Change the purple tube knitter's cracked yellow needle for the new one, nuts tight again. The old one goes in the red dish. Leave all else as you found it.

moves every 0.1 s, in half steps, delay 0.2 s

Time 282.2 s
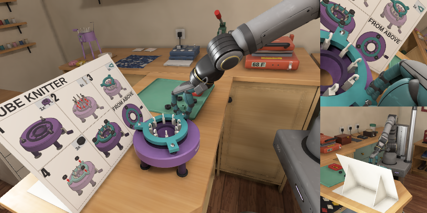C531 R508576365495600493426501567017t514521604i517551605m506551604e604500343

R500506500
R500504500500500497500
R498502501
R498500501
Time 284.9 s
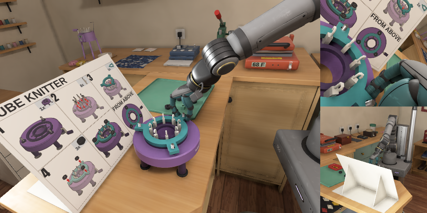C531 R508577365501600499427501569027t513517604i518556606m507556605e600500341

Ri500502500m498502500
Rt500501500m498501500
Rm498500500
hold
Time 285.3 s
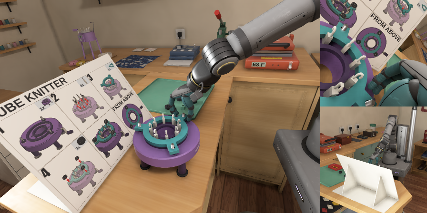C531 R508577365501600499427501569039t513513604i517565606m505564605e600500341

Rm499500500
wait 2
R501488502
R501476502
R501462502
R500456510501498502500
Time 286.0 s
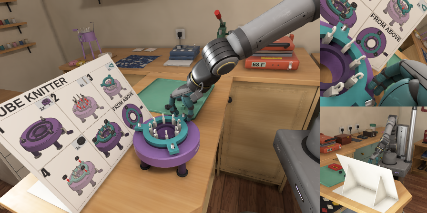C531 R508577365501600499427501569038t513514604i517565606m504565605e601500341

R496454539501492502500
R491458574501484502500
R485474598500478500500
R479490607500474500500
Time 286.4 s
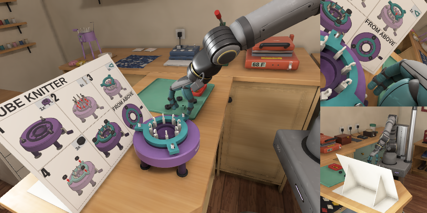C531 R508570366500600499426501568038t513514604i517565606m504565605e603500342

R476508610500474500500
R474520610501472502500
R471534609503472500500
R468546606503470500500
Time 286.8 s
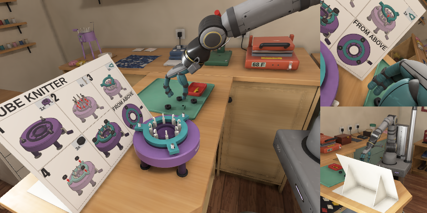C531 R505568382501600499418501557038t513514604i517565606m504565605e599500344

R472552598501472502500
R477558592501472502500
R484566581500478503500
R487574570501482502500
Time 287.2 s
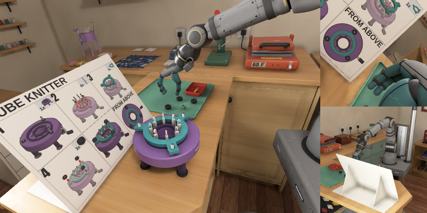C531 R501574399501600500410501544038t513514604i517565606m504565605e587504349

R490576557501486502500
R491570546500490500500
R494558534498494501500
R496542524498496501500
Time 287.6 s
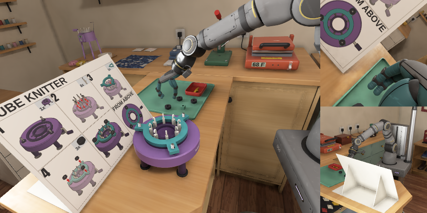C531 R499585411501600500406501533038t513514604i517565606m504565605e580510358

R499524514
hold
hold
hold
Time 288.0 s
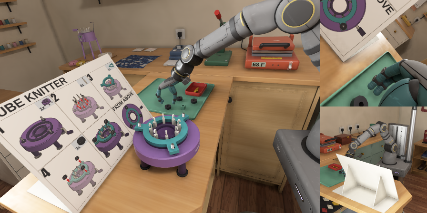C531 R498593416501600500405501530038t513514604i517565606m504565605e577513364

R497512500
R497522500
R497528500
R500528500
